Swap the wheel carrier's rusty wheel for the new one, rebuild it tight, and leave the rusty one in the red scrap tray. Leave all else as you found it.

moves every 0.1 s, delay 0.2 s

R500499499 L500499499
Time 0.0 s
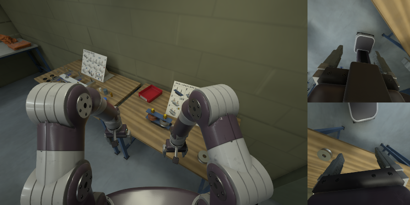C544 R529678324500600499400500499094e536556301 L456662334500600499600500500094e455548294

hold
R500498499e501501495 L500498499e500503496
Re503503491 Le500506491
Re504505488 Le500509489
Re504506488 Le500509489
R500500499e503507489 L501499499e500509491
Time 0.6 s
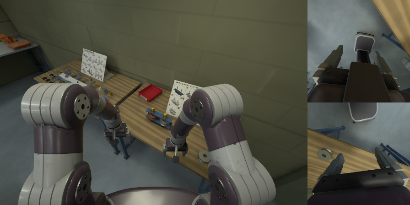C544 R529674324500600499400500499094e537553298 L456658334500600499600500501094e455547291

Re502506492 L501500499e500508493
Le500506495
R501500499
hold
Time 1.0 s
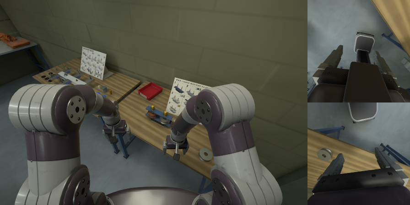C544 R529669324500600499400500499094e538550294 L456653334500600499600500501094e455545287

hold
hold
hold
B503504496
B508511489
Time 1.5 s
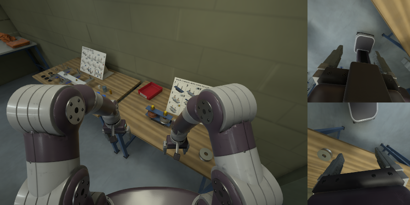C544 R529669324500600499400500499094e538550294 L456653334500600499600500501094e455545287

B514519481
B520527474
B526533467
B531540461
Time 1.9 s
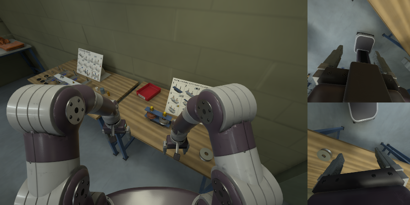C544 R529669325500600500400500499094e537550295 L456653335499600499600501501094e454545288

R499500501 B535545455
B538549451
L499500500 B541552447
B543554445
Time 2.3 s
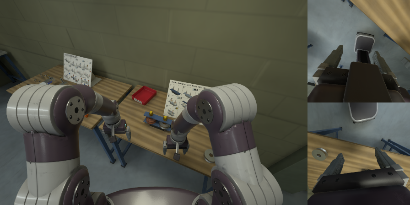C544 R529669325500600499400500499094e537550295 L456653335499600499600501501094e455545288

B545555444
B545555444
B543554445
B541552447
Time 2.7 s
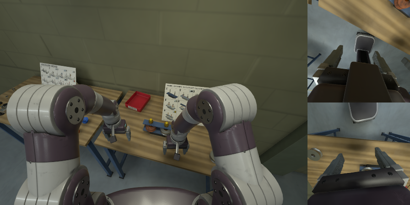C544 R530669325500600499400500499094e538550294 L457653334500600499600500501094e455545288

B538549451
B535544456
B530539461
B525533467
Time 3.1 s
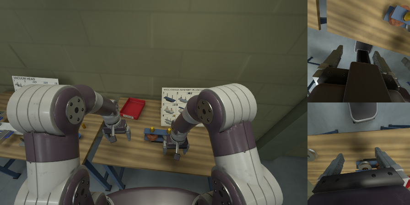C544 R530669324500600499400500499094e539550294 L457653334500600499600500501094e456545287

B520526474
B514518482
B508510490
hold
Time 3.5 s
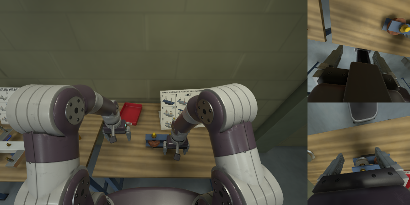C544 R530669324501600499400501499094e539550293 L457653334500600499600500501094e456545286

hold
hold
hold
hold
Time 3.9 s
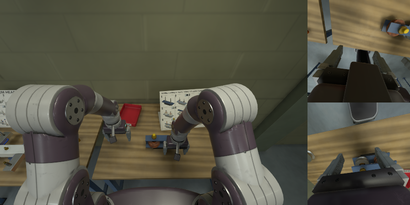C544 R529669324500600499400500499094e537550294 L456653334500600499600500501094e455545287

hold
hold
hold
R501499501501503500460 L501502499501503500460
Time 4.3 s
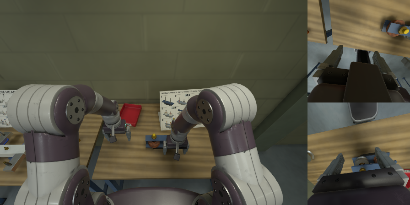C544 R529669324500600499400500499094e538550294 L456653334500600499600500501094e455545287

R500499506501506500460 L500507499501506500460
R500499520501510500460 L500520499501509500460
R500498533500513500470 L500532500501511500480
R500498543500515501500 L500538500500512500500
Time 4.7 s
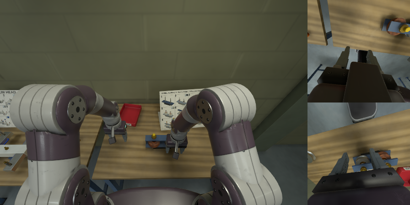C544 R529669329500600500400500508054e538551296 L456657335500600500600500493042e455546290

R500498548500515501500 L500536500500512500500
R501498545501515500500 L500524499501510500500
R501497537501514500500 L500511499501507500500
R500497522501511500500 L500502498
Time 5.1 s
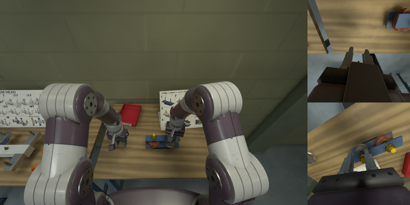C544 R530669347500600499404500529034e538556305 L456672334500600500597500476034e455553299

R500498510501508500500
hold
hold
hold
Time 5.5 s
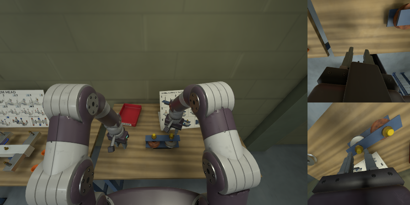C544 R530668354500600500409500541034e538559308 L456672334500600500596500474034e455554300

hold
hold
hold
R500499498 L500498498
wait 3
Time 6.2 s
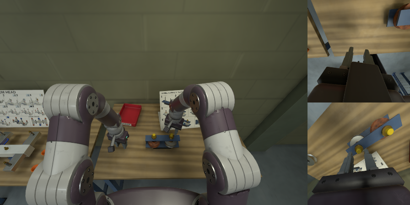C544 R530668354500600500409500541034e538558308 L456672334500600500596500474034e455553300

R501506500
R501514501
R501518501
R501518501
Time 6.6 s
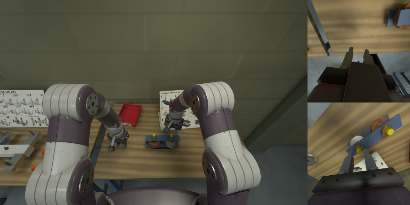C544 R530670354500600500409500541034e538560310 L456672334500600500596500474034e455553300

R501513500
R501506499
hold
hold
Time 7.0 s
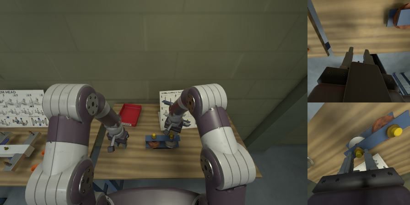C544 R530677354500600500409500541034e538564313 L456672334500600500596500474034e455553300

hold
R500499499500500500466
hold
hold
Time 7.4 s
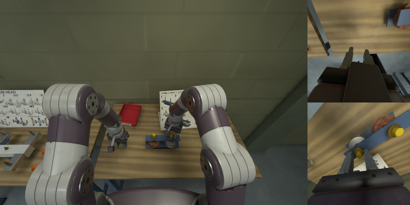C544 R530677354500600500409500541034e538564313 L456672334500600500596500474034e455553300

hold
L501499499
hold
hold
R501491499 L502499500500503500500
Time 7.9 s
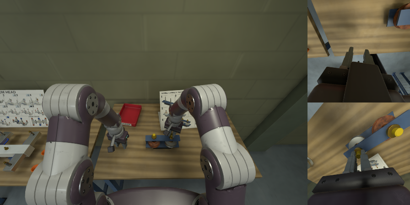C544 R530677354500600500409500541016e538564313 L456672334500600500596500474034e455553300

R501483498500501500500 L506499501500507500500
R504480496500506500500 L516499505500512500500
R509486493500512500500 L528499510500516500500
R519495489500516500500 L539500516500517500500
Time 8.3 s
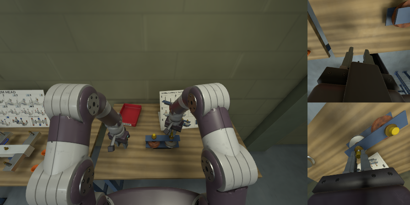C544 R531672354500600500410500544016e539560310 L459672335500600500593500465034e457554301

R527505484499517500500 L547499520500517500500
R533515481499517500500 L551499520500516500500
R536522478500516499500 L552499520500516499500
R536528477500515499500 L551499520501516499500
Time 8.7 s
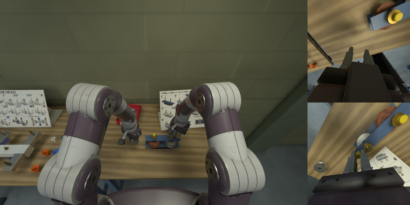C544 R540673348499600500423500564016e544559308 L477672343499600500582501443034e467558304

R534532478500515499500 L549499520501516499500
R531536480500515499500 L542499517500517499500
R527539483501514499500 L532499513500517499500
R522541486501513499500 L519500507501513499500
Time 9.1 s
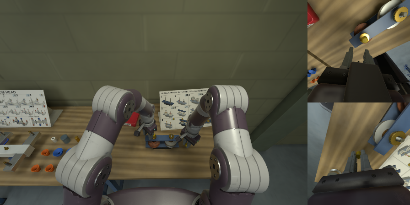C544 R554687339500600499439500579016e552565313 L497672352499600500566500425034e477564309

R517542488501513500500 L508499503501509499500
R510535492501511500500 L502499500
R504526496501508499500
R501517499500504499500
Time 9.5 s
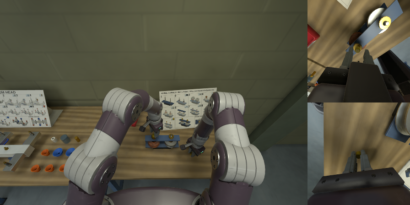C544 R562704335499600500455500589016e559578320 L502672354500600500555500417034e480565309

R499511499
R499505499
hold
hold
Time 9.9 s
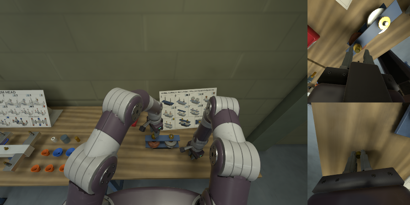C544 R562709335500600500458500591016e560583322 L502672354500600500555500417034e480565309

hold
hold
hold
L498499499
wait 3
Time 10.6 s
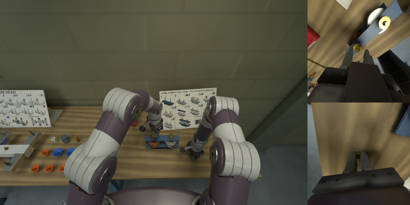C544 R562709335500600500458500591016e560583322 L502672354500600500555500417034e480565310

R499500499 L498502500
R499499499500500500518 L496506500
L496510500
L498512499
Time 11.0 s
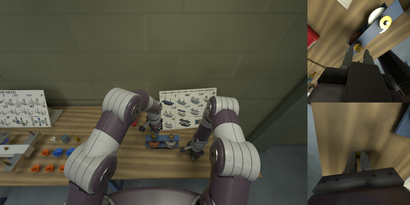C544 R562709335500600500458500591018e559583322 L501673354500600500555500417034e480566310

L499509499
R499497499 L500505499500500500466
R499490499
R500481499501501500509
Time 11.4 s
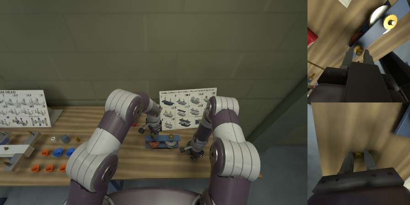C544 R562708334500600500458500591034e559582322 L501678354500600500555500417019e480569312

R500470500500507500500
R501460499500513500500
R503454499500517500500
R504452499500518500500
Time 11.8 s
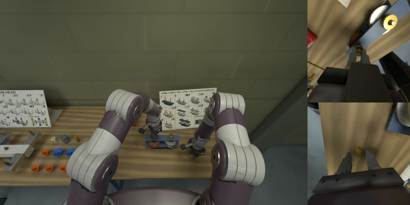C544 R563697335500600500467500594043e559572316 L501678354500600500555500417016e480569312

R505453499499519500500 L499499499
R505457499499518501500
R505465500499518501500
R503474499499517500500
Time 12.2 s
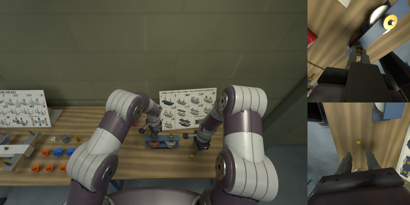C544 R565678335500600501493499600043e558558304 L501678354500600500555500417016e480569312

R502485499499513500500
R500493500500509500500
R500497500
hold
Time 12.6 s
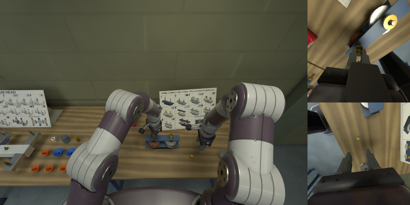C544 R566671335500600500512500599043e558553300 L501678354500600500555500417016e480569312

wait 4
R498499499
hold
hold
hold
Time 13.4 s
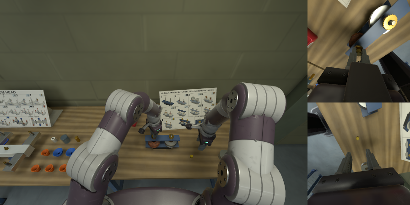C544 R566670335500600500513500599043e557553299 L501678354500600500555500417016e480569312

R490499503 L499491499
R480500508 L498484498500501500500
R468500515 L494484496500507500500
R459500520 L489491493500512500500
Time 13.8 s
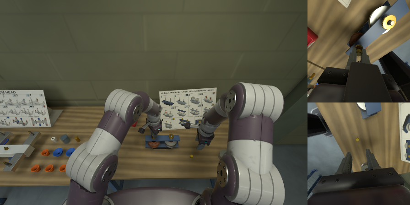C544 R562671336500600500513500599043e555554300 L501674354500600500555500416016e479567310

R453500523 L481500488500515500500
R452501524 L473507484500517500500
R452501524 L467515479500517500500
R455502522 L464520477500516501500
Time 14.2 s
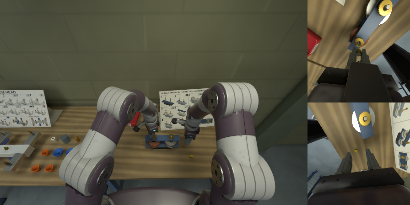C544 R545671346501600500513500599043e546557306 L494674350500600500536500407016e476563308

R466504517 L464525477500516501500
R477505511 L466529478500515501500
R489503505 L469534480500514501500
R496500501 L472537482501514501500
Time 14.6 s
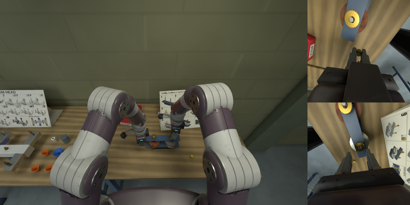C544 R531673354501600500513500599043e538561311 L479684341500600500514499401016e470565310

L478540486501514501500
L484541489501513501500
L490535493501511500500
L495526496501508500500
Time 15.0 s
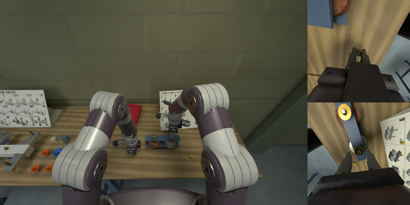C544 R529673354500600500513500599043e537562311 L470701335500600499493499400016e467576318

L499517499
L500511499
L500505499500500500500
hold
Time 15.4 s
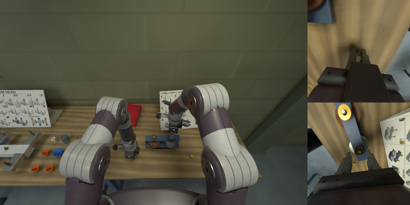C544 R529673354500600500513500599043e537562311 L469709334500600500486500401016e466583321

hold
hold
hold
R501499500
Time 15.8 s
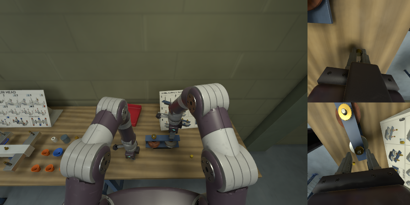C544 R529673355500600500513500599043e537562311 L468709334500600500486500401016e466583321

hold
hold
hold
R500507500 L500501499
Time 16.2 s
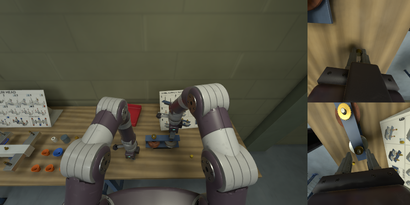C544 R530673355500600500513500599043e538562311 L468709334500600500486500401016e466583321

R500514500 L500500499
R500518499
R500517499 L500500499500500500517
R500512498
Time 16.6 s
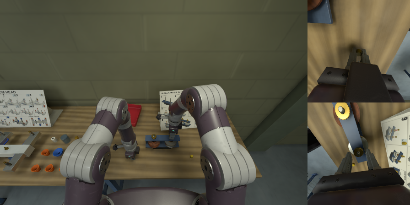C544 R530678355500600500513500599043e537565313 L469709334500600500486500401016e466583321

R500505499
hold
hold
R500499499500500500460
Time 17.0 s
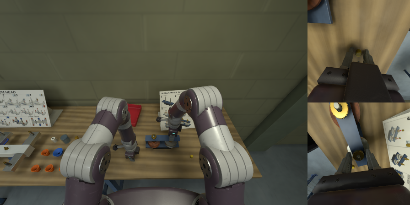C544 R530682355500600500513500599043e537567315 L469709334500600500486500401033e466583321

R500500499500500500460
R500500499500500500462
hold
L500498500
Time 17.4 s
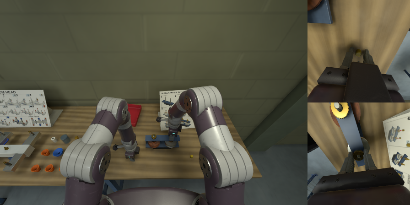C544 R530682355500600500513500599031e537567315 L469709334500600500486500401033e466583321

L500490499
R500500500500497500500 L500480499500501500509
R500500500500478500500 L500469499500507500500
R500500500500457500500 L498461499500513500500
R500500500500446500500 L496455499500517500500
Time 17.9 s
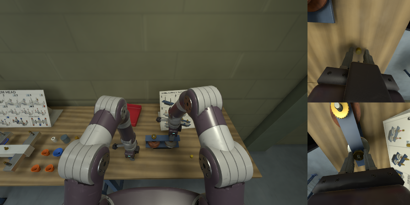C544 R530682355500600500509500600031e537567315 L469704334500600500484500401042e466576318

R500500500500445500500 L495452500500518500500
R500500500500445499500 L495454499499519500500
R500500500500445499500 L494457499499519501500
R500500500500444500500 L495465500499518501500
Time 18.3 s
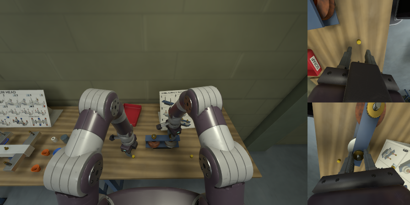C544 R530682355500600500438500578031e537567316 L467685334500600501461501408042e462561307

R500500500500444500500 L496474499499517500500
R500500500501445500500 L497485499499513500500
R500500500501445500500 L499493500500509500500
R500499500500445499500 L500498500500505500500
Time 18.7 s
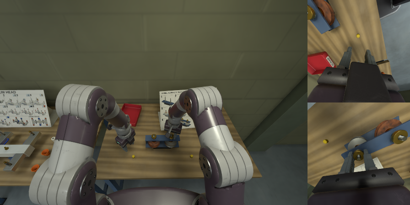C544 R530681355500600500400500509031e537567316 L465672334500600500439500421042e460554300

R500499500500445499500
R500499500501444500500
R500499500501445500500
R500499500501445500500
